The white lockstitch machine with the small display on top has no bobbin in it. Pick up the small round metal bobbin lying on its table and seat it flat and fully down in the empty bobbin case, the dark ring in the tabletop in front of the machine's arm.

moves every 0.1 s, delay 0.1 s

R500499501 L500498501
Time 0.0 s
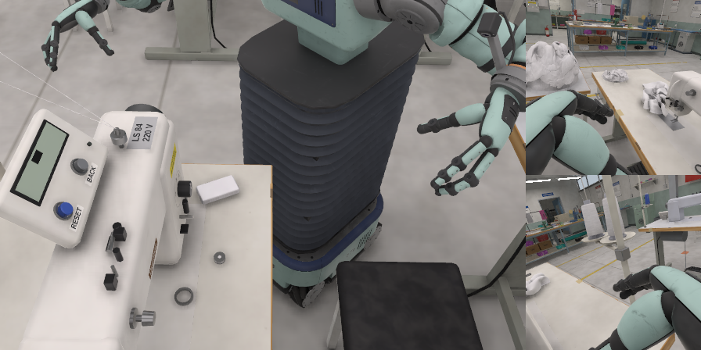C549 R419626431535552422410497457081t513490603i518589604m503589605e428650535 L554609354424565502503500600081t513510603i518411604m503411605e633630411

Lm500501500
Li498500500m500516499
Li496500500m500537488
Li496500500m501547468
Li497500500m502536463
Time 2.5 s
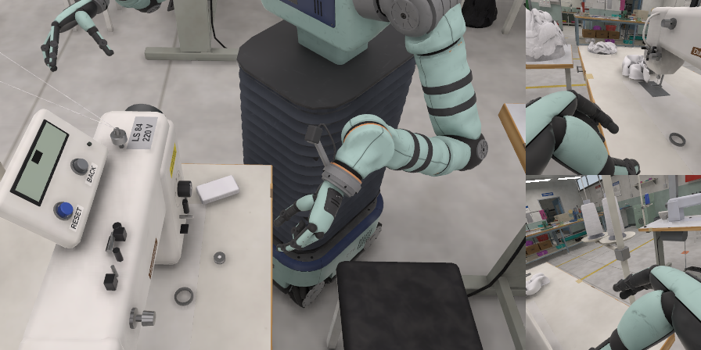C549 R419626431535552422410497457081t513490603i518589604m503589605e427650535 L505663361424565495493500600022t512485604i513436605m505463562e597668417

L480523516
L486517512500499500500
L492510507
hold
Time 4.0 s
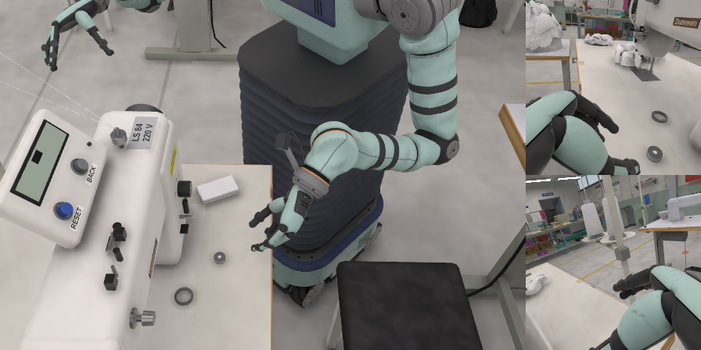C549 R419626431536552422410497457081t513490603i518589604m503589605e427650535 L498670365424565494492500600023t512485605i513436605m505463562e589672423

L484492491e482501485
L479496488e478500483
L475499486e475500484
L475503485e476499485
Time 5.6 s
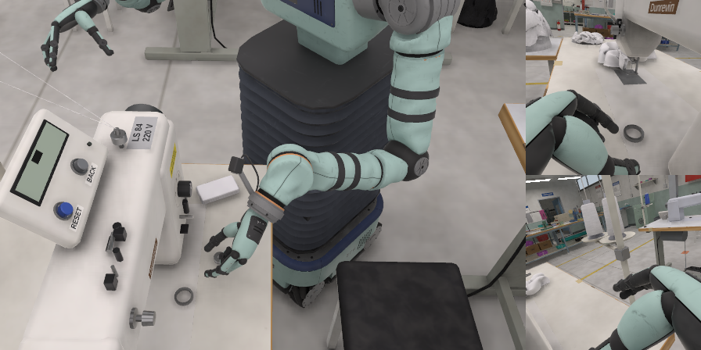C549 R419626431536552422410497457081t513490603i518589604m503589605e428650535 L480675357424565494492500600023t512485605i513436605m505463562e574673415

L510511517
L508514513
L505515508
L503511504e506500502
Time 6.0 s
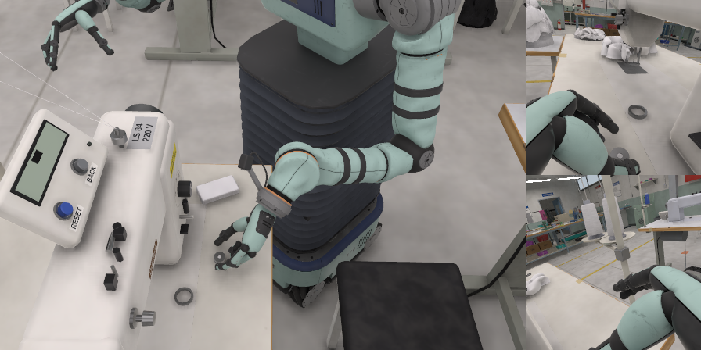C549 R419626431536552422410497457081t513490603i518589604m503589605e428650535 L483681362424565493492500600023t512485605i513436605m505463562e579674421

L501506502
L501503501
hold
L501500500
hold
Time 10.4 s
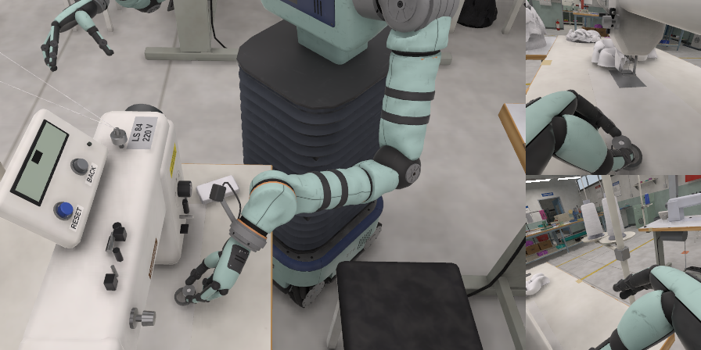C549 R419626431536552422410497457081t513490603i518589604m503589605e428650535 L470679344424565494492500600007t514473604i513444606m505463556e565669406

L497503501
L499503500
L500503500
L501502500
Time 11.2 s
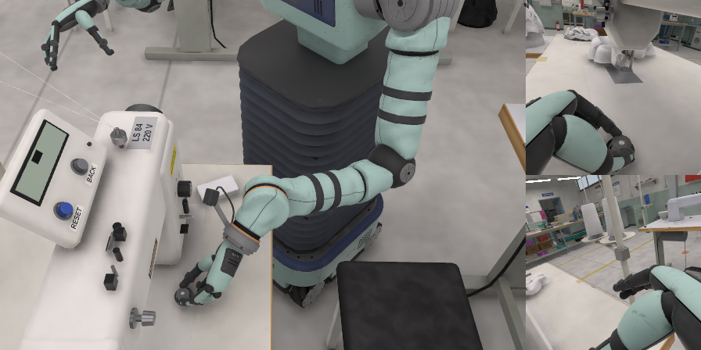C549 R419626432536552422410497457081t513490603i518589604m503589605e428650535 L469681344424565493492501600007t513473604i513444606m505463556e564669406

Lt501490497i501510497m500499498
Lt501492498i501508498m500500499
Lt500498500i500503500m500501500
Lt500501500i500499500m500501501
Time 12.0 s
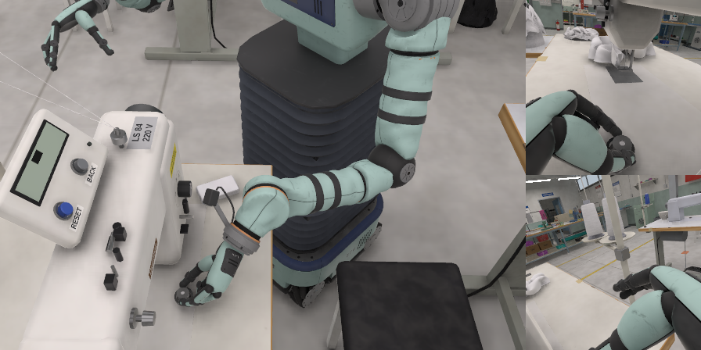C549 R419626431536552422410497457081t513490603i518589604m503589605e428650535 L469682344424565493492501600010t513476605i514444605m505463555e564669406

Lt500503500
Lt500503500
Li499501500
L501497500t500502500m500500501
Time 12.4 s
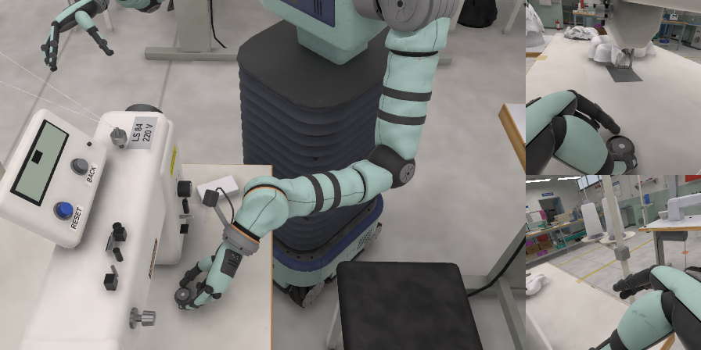C549 R419626431536552422410497457081t513490603i518589604m503589605e428650535 L469682344424565494492500600016t513479605i514438605m505463556e564669406

L501494500m500500504
L502489501t500501500i500501500m500500505
L506484502i500501500m500500505e504498496
L511480503e508499496
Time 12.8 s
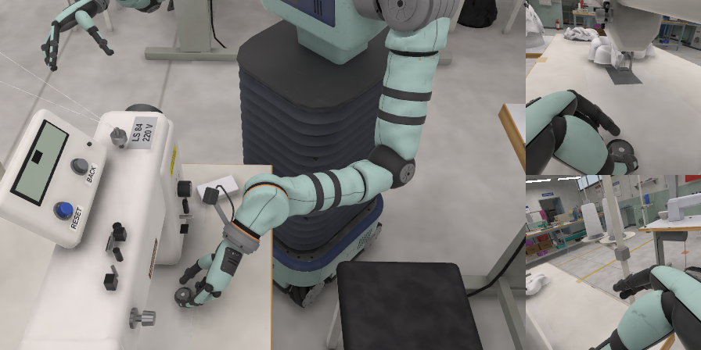C549 R419626431536552422410497457081t513490603i518589604m503589605e428650535 L469679344424565494492500600016t513481605i513440605m505464560e565669405

L520477506e514501500
L528474509e520501503
L532475512m500500501e523501505
L532479512e523501506
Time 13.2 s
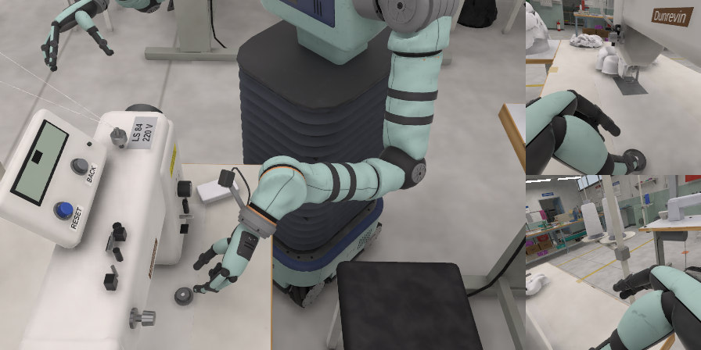C549 R419626431536552422410497457081t513490603i518589604m503589605e428650535 L479669347424565493492500600016t513481605i513441605m505464562e573669406

L528484510e520500505
L520489507
L511494504
hold
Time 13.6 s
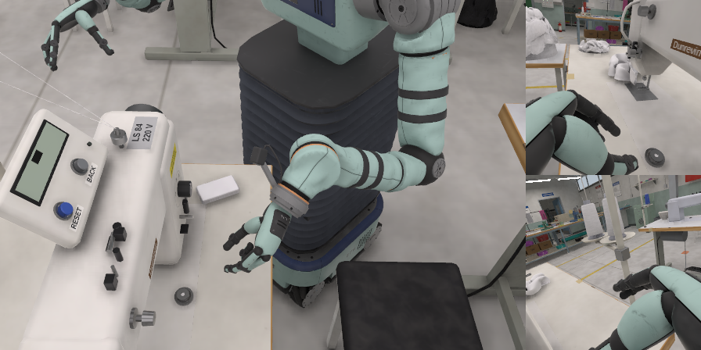C549 R419626431536552422410497457081t513490603i518589604m503589605e428650535 L489663351424565493492500600016t513481605i513441605m506464562e580670408

hold
hold
hold
hold
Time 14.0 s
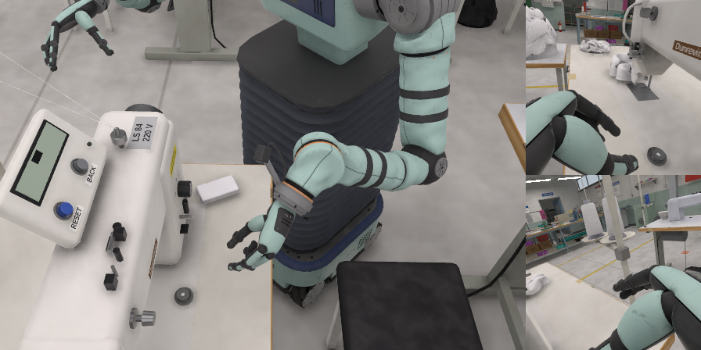C549 R419626431536552422410497457081t513490603i518589604m503589605e428650535 L490663351424565494492500600016t513481605i513441605m506464562e580670408

hold
hold
hold
hold
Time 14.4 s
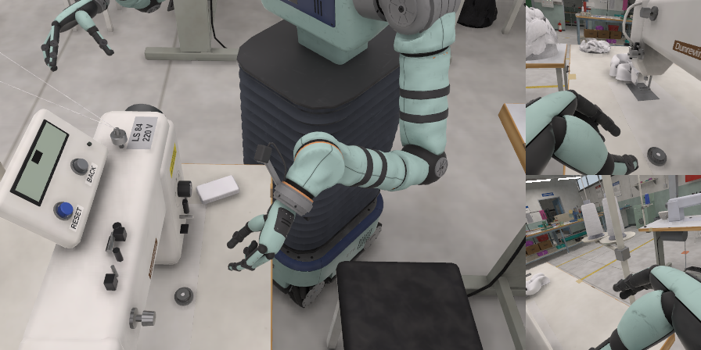C549 R419626431536552422410497457081t513490603i518589604m503589605e428650535 L490663351424565494492500600016t513481605i513441605m506464562e580670408

done
